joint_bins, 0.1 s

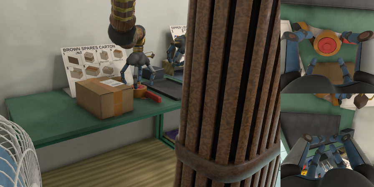R joints -40 -12 65 121 24 -87 29, 558 -448 987, 51 4 -86, 60 -73 32, 28, tips 0 -24 179, 24 0 179, 0 24 179, -24 0 179. L joints -28 39 -25 54 15 -90 92, 631 -226 883, 0 0 -100, -72 -69 0, 130, tips 0 75 179, 75 0 179, 0 -74 179, -74 0 179. Torso joints 553. Base. Camera -439 622 1296, 73 -59 -33, -63 -78 1

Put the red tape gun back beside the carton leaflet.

128 128 128 128 128 128 128 36 128 128 128 128 128 128 128 128 128 128 128 128 127 129 128 121 128 134 127 174 128 128 128 128 128 128 128 128 128 128 128 128 128 128 128 128
